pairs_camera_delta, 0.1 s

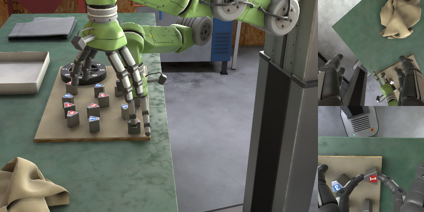R -56 40 1389, 10 87 48, 8 47 -88, 126, tips 18 -98 131, 18 104 128, -18 23 147, -18 -24 147. L -114 -44 1019, 0 88 47, -84 -26 48, 126, tips 18 74 147, 18 -74 147, -18 -74 147, -18 74 147. Base. Camera 739, 1 -88 -47

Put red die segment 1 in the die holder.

R: position x=+0 y=+0 z=+0 thumb thumb_x=+0 thumb_y=+0 thumb_z=+0 index index_x=+0 index_y=+0 index_z=+1 middle middle_x=+0 middle_y=-19 middle_z=-5 ring ring_x=+0 ring_y=+19 ring_z=-5 | L: position x=+0 y=+0 z=+0
